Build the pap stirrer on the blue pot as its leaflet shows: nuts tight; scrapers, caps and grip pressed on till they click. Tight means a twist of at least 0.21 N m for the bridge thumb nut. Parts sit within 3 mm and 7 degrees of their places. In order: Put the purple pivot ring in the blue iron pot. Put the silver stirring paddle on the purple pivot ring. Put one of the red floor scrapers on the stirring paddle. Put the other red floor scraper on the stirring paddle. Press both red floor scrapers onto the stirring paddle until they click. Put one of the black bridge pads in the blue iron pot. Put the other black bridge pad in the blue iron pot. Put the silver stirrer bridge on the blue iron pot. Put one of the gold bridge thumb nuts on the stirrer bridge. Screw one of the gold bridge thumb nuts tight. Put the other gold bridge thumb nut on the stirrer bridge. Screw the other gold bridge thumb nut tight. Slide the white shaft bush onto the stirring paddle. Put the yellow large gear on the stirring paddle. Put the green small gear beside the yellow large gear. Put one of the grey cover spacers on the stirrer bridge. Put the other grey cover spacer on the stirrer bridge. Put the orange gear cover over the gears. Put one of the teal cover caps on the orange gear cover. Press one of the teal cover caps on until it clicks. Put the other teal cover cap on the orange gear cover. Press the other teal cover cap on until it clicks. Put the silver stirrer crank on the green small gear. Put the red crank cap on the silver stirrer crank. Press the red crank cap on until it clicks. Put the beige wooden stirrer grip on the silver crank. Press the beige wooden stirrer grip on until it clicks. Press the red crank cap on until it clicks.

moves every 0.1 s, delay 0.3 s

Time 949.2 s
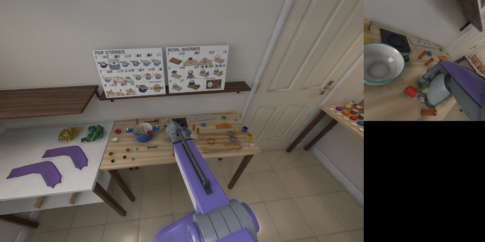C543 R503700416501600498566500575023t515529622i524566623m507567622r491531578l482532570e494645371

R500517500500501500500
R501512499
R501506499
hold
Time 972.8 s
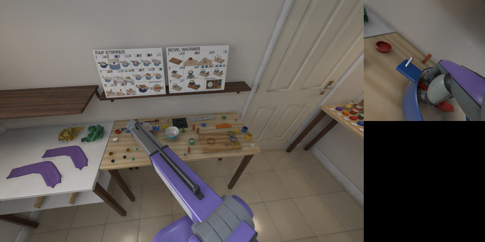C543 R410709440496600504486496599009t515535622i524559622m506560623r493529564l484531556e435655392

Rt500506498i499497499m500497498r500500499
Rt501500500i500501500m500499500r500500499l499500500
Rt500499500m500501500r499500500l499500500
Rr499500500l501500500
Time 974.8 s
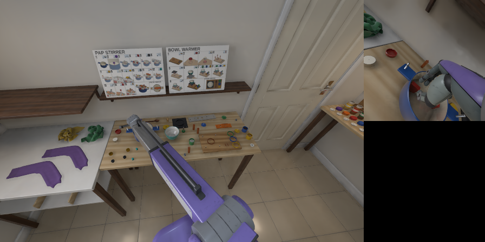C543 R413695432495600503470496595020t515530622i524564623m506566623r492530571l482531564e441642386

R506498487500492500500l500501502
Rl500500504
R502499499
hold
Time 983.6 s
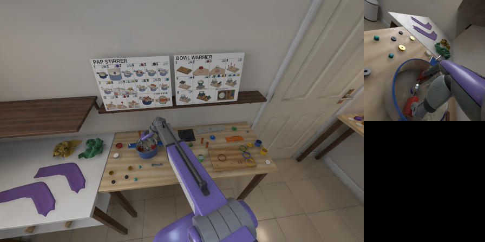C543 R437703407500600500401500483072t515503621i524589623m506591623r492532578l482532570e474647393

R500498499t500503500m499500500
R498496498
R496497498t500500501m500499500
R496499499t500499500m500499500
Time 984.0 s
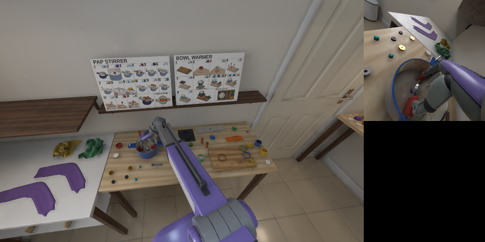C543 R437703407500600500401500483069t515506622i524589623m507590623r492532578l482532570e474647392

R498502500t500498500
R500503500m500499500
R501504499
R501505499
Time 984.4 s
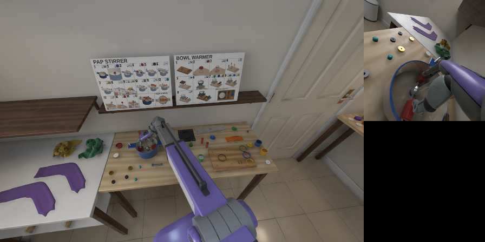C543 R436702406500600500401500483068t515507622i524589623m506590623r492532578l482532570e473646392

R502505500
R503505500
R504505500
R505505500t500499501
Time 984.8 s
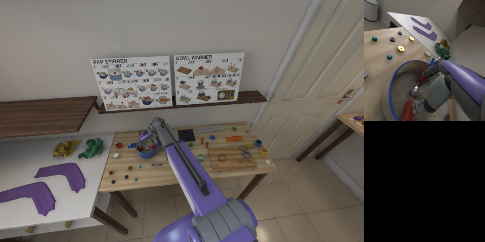C543 R436703406500600500401500483068t515506622i524589623m506589623r492532578l482532570e473647392

R505505500m500498501
Rt500497501m500497501
R504505500m500496501
Rt501495500m500495500
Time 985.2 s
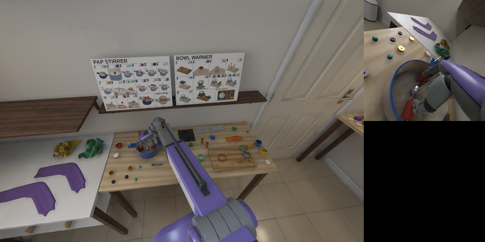C543 R436703407499600500401499483067t515508622i524589623m506591622r492532578l482532570e474647392

Rt501494500m500494500
Rt501493500m500493500
hold
R502502501t502494500m501492500
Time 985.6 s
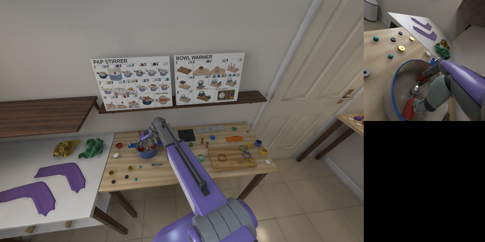C543 R437703407499600500401499483067t514509622i524589623m506592623r492532578l482532570e474647392

R501494500
R500483500t501495500m500495500
R500468499t500501500m500501500
R500461499t499503500m500504500
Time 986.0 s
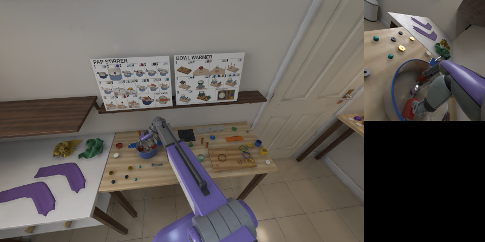C543 R437703407500600500401500483069t516505622i524589623m507587623r492532578l482532570e474647392

R501465499t499504500m500504500
R501474499
R501486500
hold
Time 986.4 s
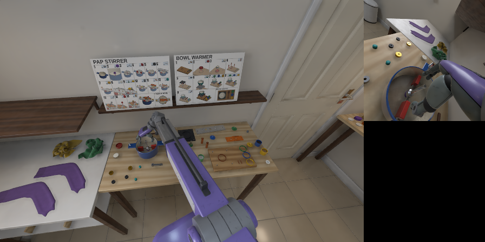C543 R437690406500600500401500483069t516504622i524589623m507587623r492532578l482532570e474638392

R501499500
hold
R501499499500501500500t500503500i500499500m500497500
R500499500500505500500t500506500i500496500m500494500
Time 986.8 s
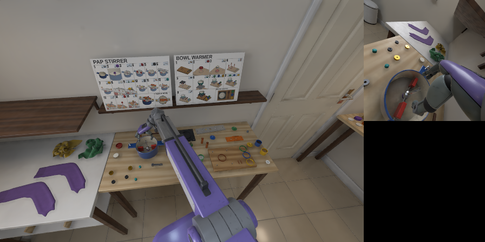C543 R437685406500600500401500483068t515506622i524589623m507589623r492532578l482532570e474632392

R498499500500509500500t500509500i500493500m500491500
R497499499500513500500t500510500i500490500m500490500
R496499499500517500500t500508500i500489500m500489500
R496499498500519501500t500506500i500489500m500489500
R496499498500519501500t500504500i500489500m500493500
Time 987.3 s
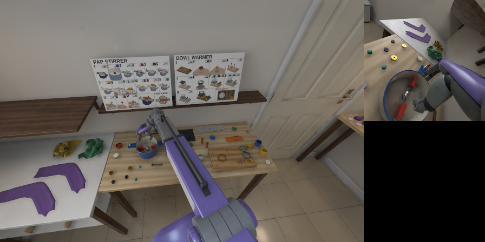C543 R436685406500600500400500492055t515513622i524584623m507581623r492532578l482532570e474632390

R496499498500519500500t500505500i500495500m500495500
R496499499500519500500t500505500i500495500m500496500
R495499498500519501500t499503500
R496500498501519501500t499505500
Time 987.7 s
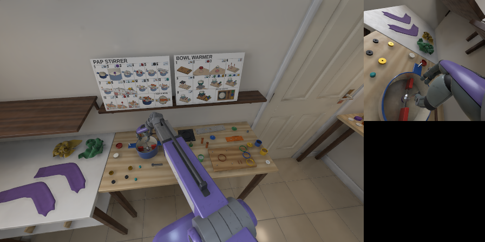C543 R434685406500600499402500519035t516521622i524570623m507570623r492532578l482532570e474632383

R496500499501519500500t500502499i500498500
R495499499500519500500t501508498i499496499m500496499r500499498l500500499
R495499499500519500500t500502500i500500499m500501500r499500500l500500501
R496499498500519500500t500504500i500499500m500499500r500500499l500500501
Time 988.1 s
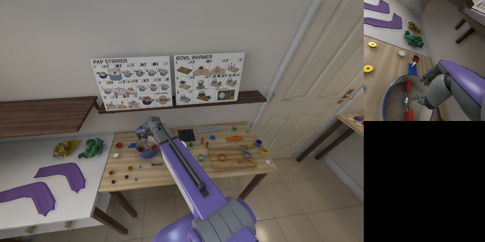C543 R432685405499600499411500546026t515525622i524567623m507566623r492532578l482532570e471632375

R496499498500519500500t500499501i501502501m500502501r499500500
R496499498500519500500r500500499
R496499499500519500500i500501500m500501500
R496499498500519500500
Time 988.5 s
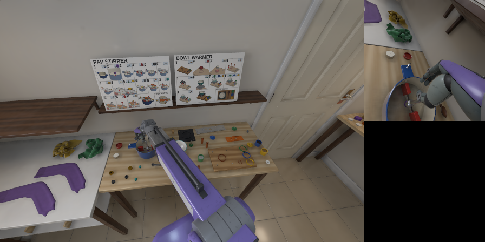C543 R430685405499600499427500569021t515530622i524565623m507565623r491532578l482532570e467632369

R496499499500519500500
R496500499500519500500
R496500499500519500500
R496502498500518500500
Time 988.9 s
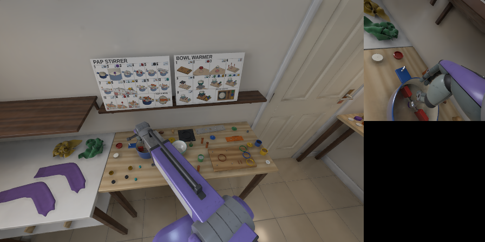C543 R428685404499600499449500586023t515529622i524566623m507566623r491532578l482532570e461632364

R497510499500514500500
R498520499500510500500
R499525500
R500527500
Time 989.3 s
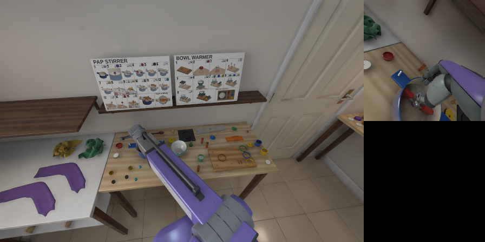C543 R426686404498600499474501596023t515529622i524566623m507566623r491532578l482532570e455632360

R501525500
R502520500
R502510500
R501502500
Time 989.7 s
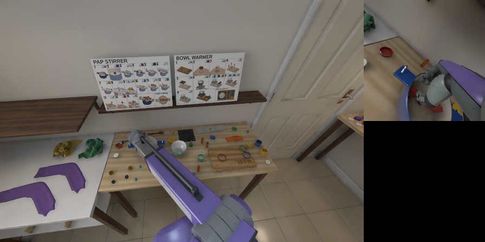C543 R425697404498600499479501598023t515529622i524566623m507566623r491532578l482532570e451640360

R501499500
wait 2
R501503499
R501507499501501501500
R501510499
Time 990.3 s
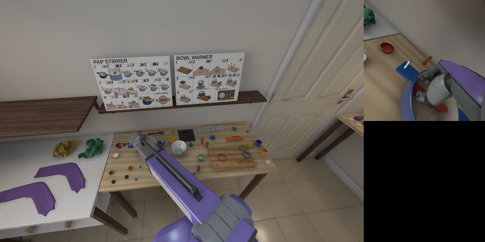C543 R425701404498600499479501598023t515529622i524566623m507566623r491532578l482532570e451645360

R502509499
R502505499
R501501500l501501501
hold
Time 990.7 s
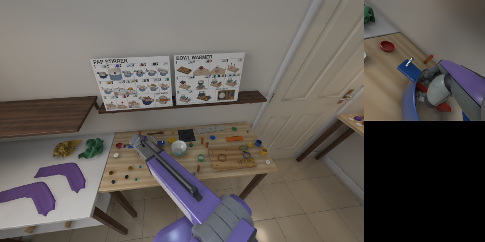C543 R425705404498600500480500598023t515529622i524566623m507566623r491532578l482532570e451648359

hold
Rt500502500i500499500m500498500l500500501
Rt500505500i500495500m500495500
hold
Rt500505500i500495499m500495500
Rt500501500i499500500m500499500
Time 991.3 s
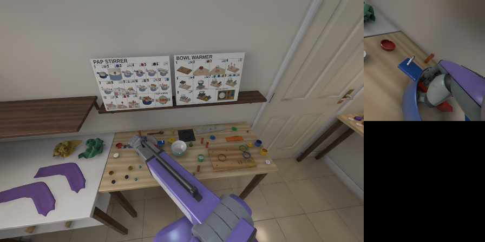C543 R425706404498600500480500598022t515529622i524566623m507566623r491532578l482533570e451649359

Rt500505498i500499500m500498499l500500499
Rt501509496i499496499m499496498r500499496l501499496
Rl502499496
Rm500495498r500499496l502499496
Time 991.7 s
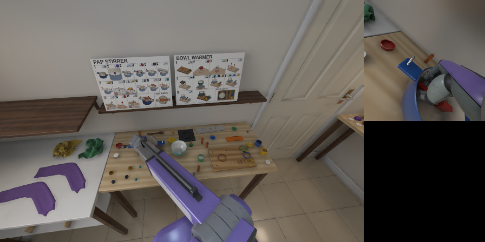C543 R425706404498600500480500598013t515534622i524561622m507561623r491532578l482532571e451649359

Rt500507498r500499496l502500496
Rr500499496l501499496
Rr500499496l501499496
Rr500499496l500499496
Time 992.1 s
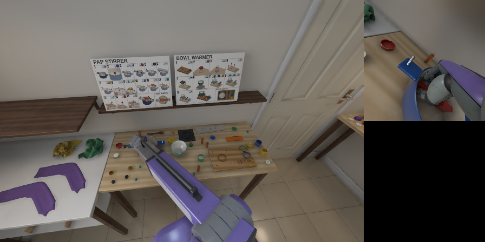C543 R425706404498600500480500598010t516536621i523561622m506561622r491531575l483531566e451649359

hold
Rr500499496l500500497
Rr500499496
hold
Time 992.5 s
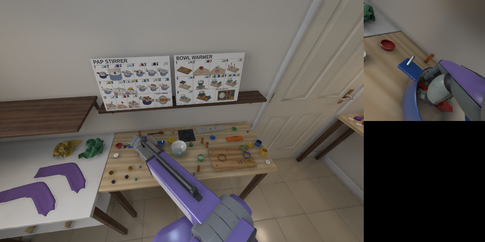C543 R425706404498600500480500598010t515535621i523560622m507560622r492529570l484530560e451649359

Rr500500496l500501499
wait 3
R502498500
R503498500
R504498500
R504499500
R504499500
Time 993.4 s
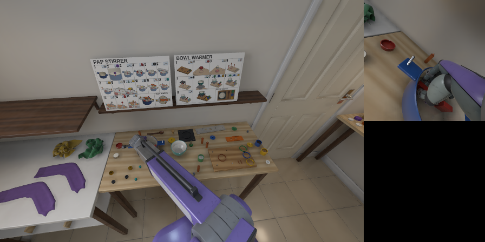C543 R425706404498600500480500598010t515535621i523560622m507560622r492529565l483531556e452649359

Rt501509497i500496499m499495498r500500498
Rt501508497
Rt501509497
Rt501511496i499495499m500494498
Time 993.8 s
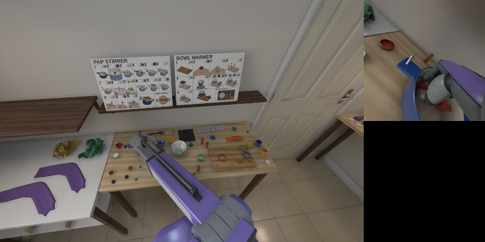C543 R426705404498600500480500598010t515535621i523560622m507560622r492529565l483531556e452649359

R502499500500500500500
R501500500500500499500
R500500499501500497500t501512496i499494499
R499501499501500496500
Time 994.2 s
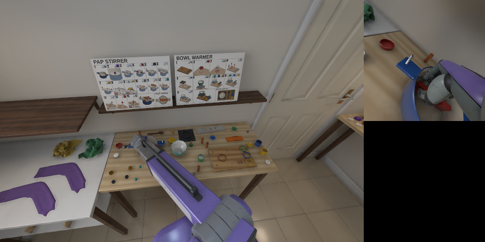C543 R426705404498600500480500598010t516536621i524560622m506560622r492529565l483531556e452649359

R499501499501500496500t500510497i500496499m499495498r500500498
R500501499500500497500t500508497i500497499m499496498
R501501499
R501500500
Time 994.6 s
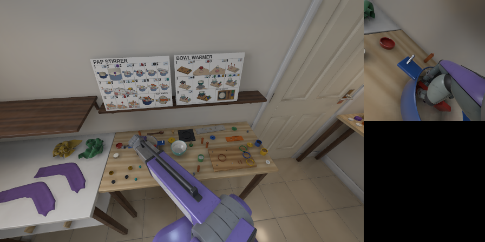C543 R426706404502600501480500598009t516535621i523560622m507560622r492529565l483531556e450649359

hold
hold
hold
hold
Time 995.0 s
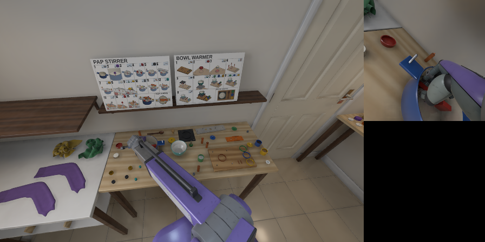C543 R425706404505600501480500598010t515535621i524560622m506560622r492529564l483531556e449649359

R501500500
hold
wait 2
Rt500504499i500499500m500498500r500500499
Rt501500500i500501500m500499500r501500500l501500500
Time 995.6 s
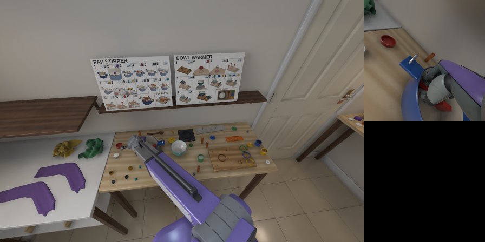C543 R425706404505600501480500598010t515535621i524560622m506560622r492529564l483531556e449650359

Rt500499500m500501500r499500500l500500499
Rr499500500l499500500
Rt500499499i500501500m500502499l500500501
Rt500499500m500502500l500500501
Rt500497500i500503500m500503500
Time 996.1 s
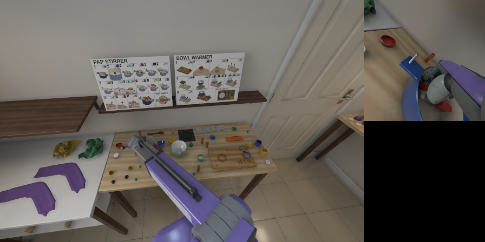C543 R425706404505600501480500598012t516534622i524561622m506560622r493529565l483531556e449650359

Rt500498500m500501500r500500499
hold
Rl501500500
R501495500500500501500
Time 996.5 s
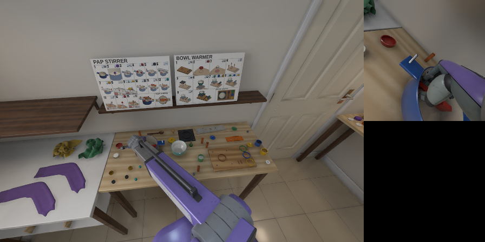C543 R425707404505600501480500598015t515532622i524562623m506563622r492528565l483531556e449650359

R502488500500500503500
R502479500500500504500i500501500m500501500r500500503l500499504
R502470500r500501504l500500507
R502465500499498501500i500501500r500501505
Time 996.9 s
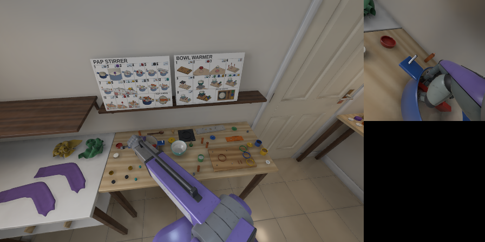C543 R425705404504600501480500598018t515531621i524564623m506563622r492528565l483531556e449649359

R503465500499494501500m500501501r500502505l500501505
R504471500500489501500t500499501r499502505l499501505
R506483501500484500500r499502504l499501505
R507492501500482500500r499501503l500500502
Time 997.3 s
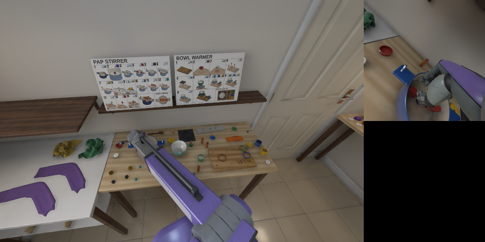C543 R426693404500600500477500597018t515531621i524565623m506564622r492529570l483531562e451640359

R507494501500481501500r500500502l500501502
R507494501500480501500r500500502l500501502
R506495501500480500500
R506497501500481500500r500500502l500500502
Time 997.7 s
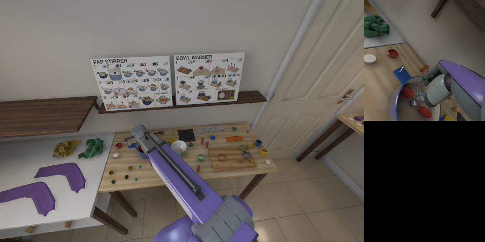C543 R428687404500600500456500590020t515530622i524565623m506565623r491531575l482532566e457633361

R506498501500481500500l500500503
R507498501500480500500
R507498501500480500500
R506499501500480501500
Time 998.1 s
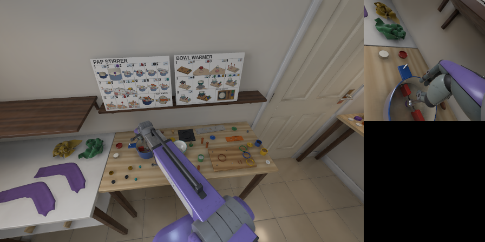C543 R430685405500600500432500574020t515530622i524565623m506565623r491531578l482532568e464632365

R506499501500481501500
R506499500499481500500
R507499501499480500500
R506499501500480500500
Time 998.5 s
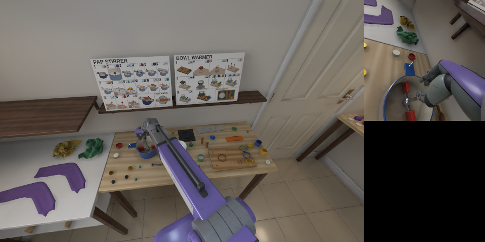C543 R432685405500600501414500551020t515530622i524565623m506565623r491531578l482532570e470632372

R506498501500481500500
R506498500500481500500
R506499501500480500500
R506499501499480500500
